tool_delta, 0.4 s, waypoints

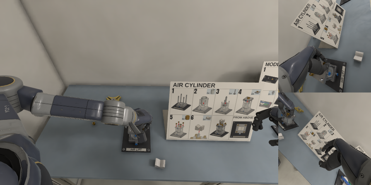R 378 377 200, 0 100 0, -26 0 97, 34, tips 15 22 125, 23 71 125, 6 71 125, -10 41 66, -21 39 60. L 17 540 305, -1 100 -1, -77 -1 -64, 0, tips 18 -40 122, 17 -56 124, 6 -43 71, -10 -40 63, -21 -39 57. Base. Head 15 45. Camera 667, 0 71 71, 100 0 0

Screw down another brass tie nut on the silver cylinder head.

R499500500500500500499t500500500i500500500r500500499l500500500 L495499499501500553500t500477490i504524489m500500495r500500495l500499496 E500499
